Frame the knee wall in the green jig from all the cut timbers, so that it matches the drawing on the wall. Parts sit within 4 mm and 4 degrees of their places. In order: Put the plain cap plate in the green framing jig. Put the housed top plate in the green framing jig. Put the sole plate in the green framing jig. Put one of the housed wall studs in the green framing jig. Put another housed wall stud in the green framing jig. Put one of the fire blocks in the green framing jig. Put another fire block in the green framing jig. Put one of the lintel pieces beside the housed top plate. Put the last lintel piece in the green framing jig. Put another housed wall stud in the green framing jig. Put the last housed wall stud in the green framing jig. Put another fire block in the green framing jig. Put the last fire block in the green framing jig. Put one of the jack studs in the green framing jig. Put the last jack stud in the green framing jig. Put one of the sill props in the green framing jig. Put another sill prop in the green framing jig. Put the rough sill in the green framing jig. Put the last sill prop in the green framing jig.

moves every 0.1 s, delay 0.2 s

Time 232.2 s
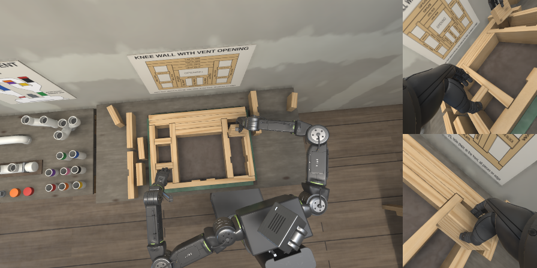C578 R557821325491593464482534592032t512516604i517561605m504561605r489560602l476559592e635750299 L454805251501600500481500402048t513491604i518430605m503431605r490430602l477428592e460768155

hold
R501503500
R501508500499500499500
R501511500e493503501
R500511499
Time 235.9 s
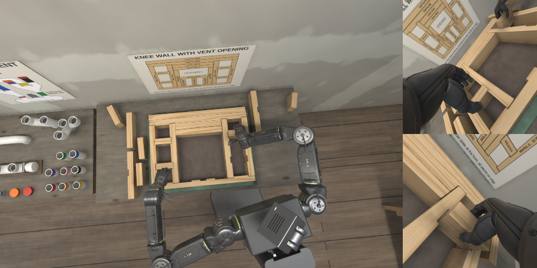C578 R555839321507600494486507599032t512515604i517560605m504560605r489560603l477558591e621754300 L454805251501600500481500402048t513491604i518430605m503431605r490430602l477428592e460769156

R501524499e492516500
R501519499e494512500
R501512499e494507499
R502508500
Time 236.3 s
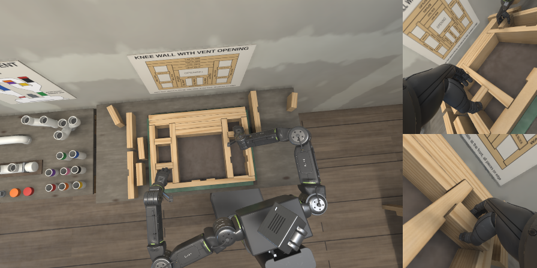C578 R555847321507600495486506599032t512515604i517560605m504560605r489559603l477558591e619759300 L454805251501600500481500402048t513491604i518430605m503431605r490430602l477428592e460768156

R502506500t503539484i500480494r501494499
hold
hold
hold
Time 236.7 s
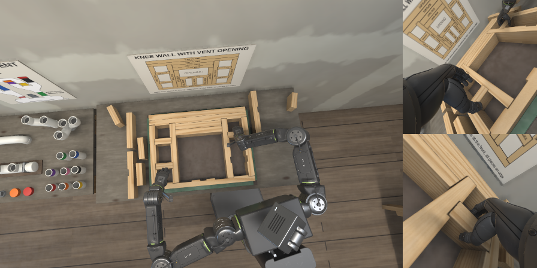C578 R555849321507600495486506599032t512515605i518560605m504560605r489559603l477558591e618761300 L454805251501600500481500402048t513491604i518430605m503431605r490430602l477428592e460768156

R501502500t501531490i499485496m500494498r500496499
Rt500511498i500495499m500498499r500499500l500499500
Rt500499500i500501500m500501500r500501500l500501500
Rt500499500i500502500m500502500r500502500l500502500
Rt500499500i500502500m500502500r500502500l500503500
R501499499t500499500i500502500m500503500r500503500l500503500
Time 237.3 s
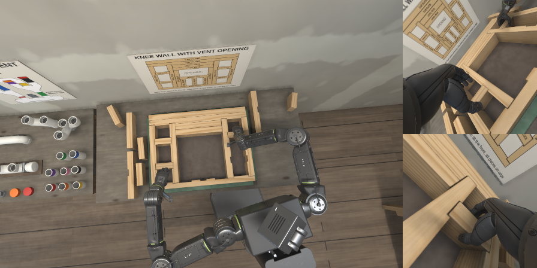C578 R555850321507600495486506599036t512513605i518561605m504561605r489560603l477558591e618761300 L454805251501600500481500402048t513491604i518430605m503431605r490430602l477428592e460768156

Rt500495499i500505500m500506500r500506500l500507500
Rt500493499i500508500m500509500r500509499l500509500
Rt500496500i500506500m500505500l500509500
Rt500500501
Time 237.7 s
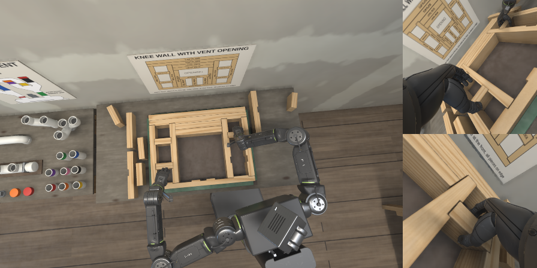C578 R555850321507600495486506599044t512509604i518565605m504566605r489565603l477564592e618761300 L454805251501600500481500402048t513491604i518430605m503431605r490430602l477428592e460768156

Rr500501500
Rt500502500
R501498499t500502500
R501496499
R501493499
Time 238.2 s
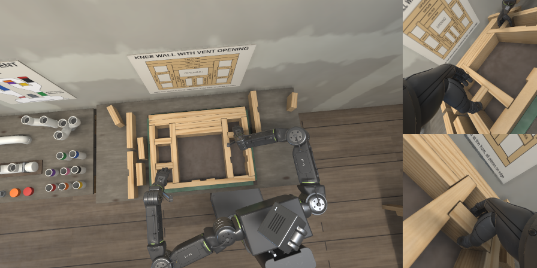C578 R555850321507600495486506599049t512508605i518570605m504570605r489570602l477572591e618761300 L454805251501600500481500402048t513491604i518430605m503431605r490430602l477428592e460768156

R501489499
R501484499
R501477500501500501500
R502471500502500503500e510482500
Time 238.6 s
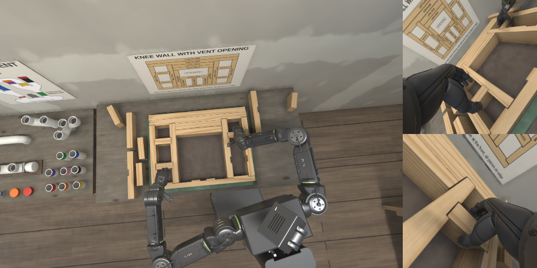C578 R555847320507600495486506599048t512509605i518570605m504570605r489570602l477572591e619759300 L454805251501600500481500402048t513491604i518430605m503431605r490430602l477428592e460768156

R502464499503500504500e511476499
R502461499503500505500
R502466499503500505500
R502476499
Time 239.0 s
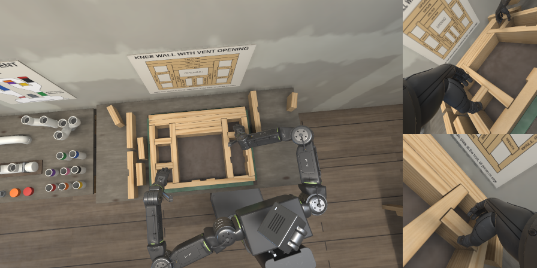C578 R555837321504600497486503599048t512509605i518570605m504570605r489570602l477572591e623751300 L454805251501600500481500402048t513491604i518430605m503431605r490430602l477428592e460769156

R502487499501500502500
R501494499
hold
hold
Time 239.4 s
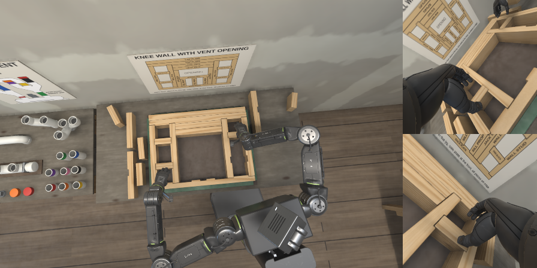C578 R555829321500600500486500599048t512509605i518570605m504570605r489570602l477572591e626748299 L454805251501600500481500402048t513491604i518430605m503431605r490430602l477428592e460769156

hold
B502497505
B510487518
B519474534
B526465546
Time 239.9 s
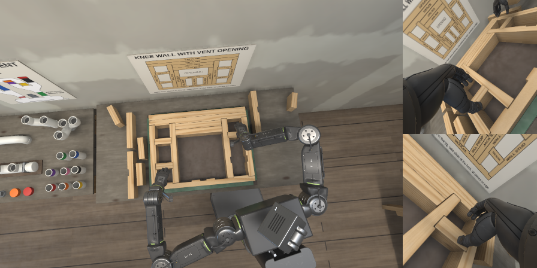C578 R554829321500600500484500599048t512509605i518570605m504570605r489570602l477572591e625748303 L454805250501600500482500402048t513491604i518430605m503431605r490430602l477428592e463769155

B529462552
B528464549
B522471539
B512484522
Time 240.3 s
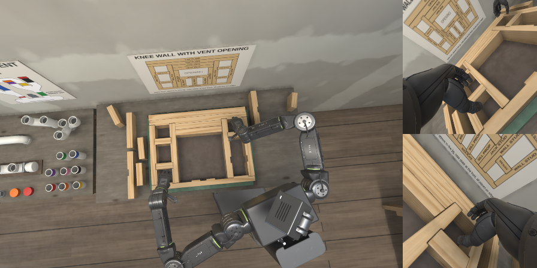C578 R548829332499600499471501596048t512509605i518570605m504570605r489570602l477572591e619748324 L458805248500600500496500400048t513491604i518430605m503431605r490430602l477428592e480768154

hold
hold
hold
hold
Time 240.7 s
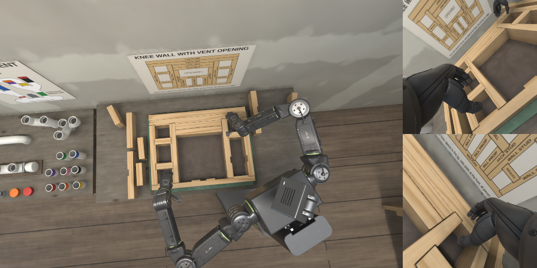C578 R544829336499600499465501594048t512509605i518570605m504570605r489570602l477572591e617748330 L459805247501600500502500400048t513491604i518430605m503431605r490430602l477428592e485769154

hold
hold
hold
hold
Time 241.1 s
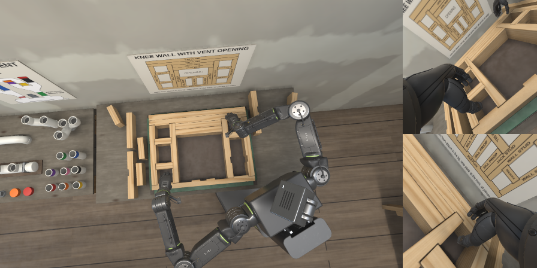C578 R543829335500600499465500594048t512509605i518570605m504570605r489570602l477572591e617748329 L459805246501600500501500400048t513491604i518430605m503431605r490430602l477428592e485769154

hold
hold
hold
R507499505500498500500
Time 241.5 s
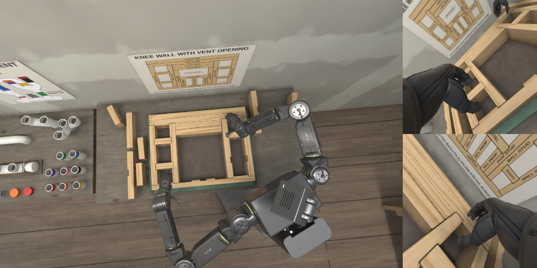C578 R543829335500600500465500594048t512509605i518570605m504570605r489570602l477572591e617748329 L459805246501600500501500400048t513491604i518430605m503431605r490430602l477428592e485769154

R515499511500496500500
R527499524500492500500
R538499535500488500500
R546500543500486501500e563507505
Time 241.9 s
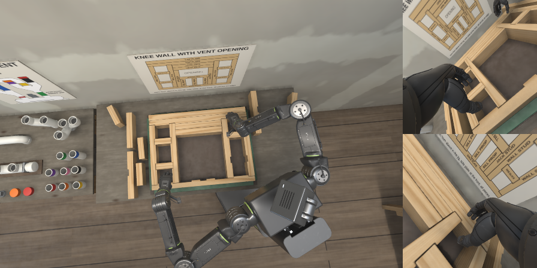C578 R545829337500600499464501593048t512509605i518570605m504570605r489570602l477572591e620748330 L459805246501600500501500400048t513491604i518430605m503431605r490430602l477428592e485769154

R550500545500485501500e566512501
R552499546500484500500e565512496
R552498547501484500500e559511492
R552497546501484500500e552512490
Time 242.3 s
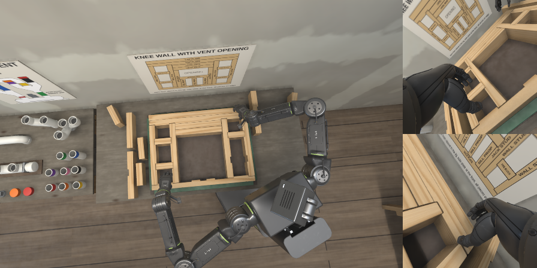C578 R561829352500600499447501585048t512509605i518570605m504570605r489570602l477572591e645751331 L459805246501600500501500400048t513491604i518430605m503431605r490430602l477428592e485769154

R552498544501484500500e548515488
R555499540500484500500e541510487
R558499535500484500500
R560500528501484501500
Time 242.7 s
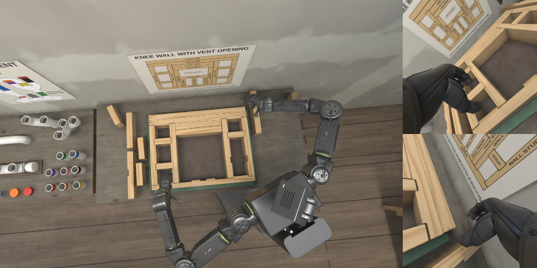C578 R577828366500600499434501575048t512509605i518570605m504570605r489570602l477572591e659754328 L459805246501600500501500400048t513491604i518430605m503431605r490430602l477428592e485769154

R561500522501484500500
R562500516501484500500
R564499512501483500500
R566499506501483500500
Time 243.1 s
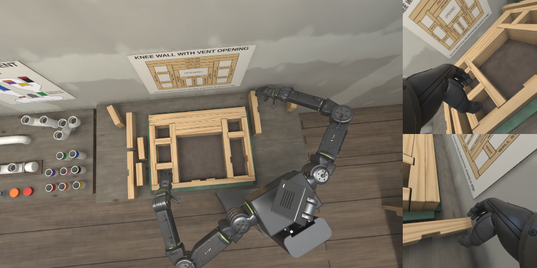C578 R600829378500600499419500559048t512509605i518570605m504570605r489570602l477572591e675758321 L459805246501600500501500400048t513491604i518430605m503431605r490430602l477428592e485769154

R569499502500483500500
R570499499500483500500
R570500497500483500500
R569500496500483500500e515501488
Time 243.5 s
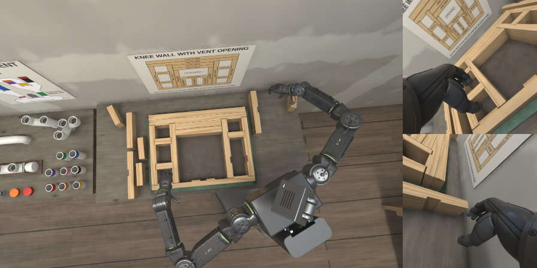C578 R623829381500600500409500542048t512509605i518570605m504570605r489570602l477572591e685762314 L459805246501600500501500400048t513491604i518430605m503431605r490430602l477428592e485769154

R565501496500483500500
R556506497500486500500
R544515497500489499500
R529524497500493499500
